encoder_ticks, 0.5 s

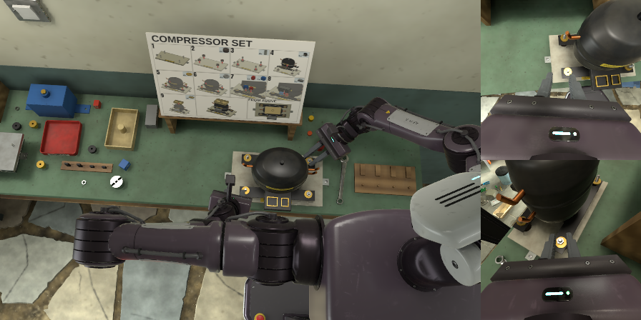R joints 62 2 -119 42 -33 47 -158, 434 74 58, -40 63 -67, 84 54 1, 21. L joints 21 90 -98 127 25 -29 -113, 292 306 129, 56 -10 -82, -17 -98 0, 32. Torso joints 941. Base. Camera -15 275 1339, 32 2 -95, 5 -100 0
2758,2073,696,2524,1669,2585,252,21,2288,3067,931,3495,2330,1718,763,32,941,0,0,2048

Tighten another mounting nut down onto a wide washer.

2758,1971,575,2381,1684,2730,225,21,2288,3066,931,3496,2331,1716,761,32,941,0,0,2048
